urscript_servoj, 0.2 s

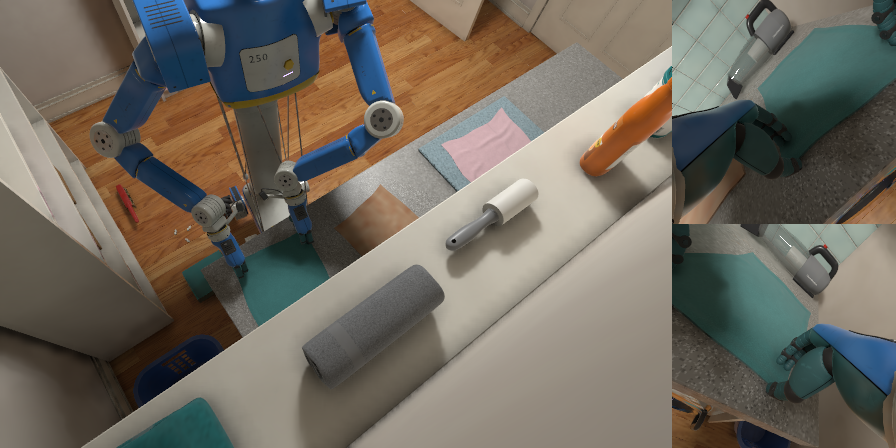R joints -5 47 -29 109 12 -48 42, 443 -278 16, 1 0 -100, 100 4 1, 32, tips 15 23 125, 21 70 126, 4 70 125. L joints 64 13 -108 92 -159 77 -58, 431 -63 16, 1 0 -100, -100 -5 -1, 32, tips 15 -23 124, 21 -70 126, 4 -70 125. Torso joints 858. Base. Camera 952 -282 1290, -36 24 -90, 44 89 6
servoj([-0.0939, 0.8142, -0.5129, 1.8951, 0.2159, -0.8370, 0.7286]) # right
rq_move(170) # right
set_thumb([0.015, 0.023, 0.125]) # right
set_index([0.021, 0.070, 0.126]) # right
set_middle([0.004, 0.070, 0.125]) # right
servoj([1.1160, 0.2271, -1.8781, 1.6066, -2.7664, 1.3374, -1.0149]) # left
rq_move(171) # left
set_thumb([0.015, -0.023, 0.124]) # left
set_index([0.021, -0.070, 0.126]) # left
set_middle([0.004, -0.070, 0.125]) # left
set_torso([0.858])
set_base([0.000, 0.000, 0.0000])

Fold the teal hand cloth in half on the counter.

servoj([-0.0910, 0.8143, -0.5172, 1.8876, 0.2239, -0.8385, 0.7258]) # right
rq_move(199) # right
set_thumb([0.015, 0.028, 0.125]) # right
set_index([0.021, 0.065, 0.126]) # right
set_middle([0.004, 0.066, 0.125]) # right
servoj([1.1133, 0.2257, -1.8789, 1.6025, -2.7604, 1.3302, -1.0190]) # left
rq_move(198) # left
set_thumb([0.015, -0.028, 0.124]) # left
set_index([0.021, -0.064, 0.125]) # left
set_middle([0.004, -0.066, 0.125]) # left
set_base([0.000, 0.000, 0.0001])
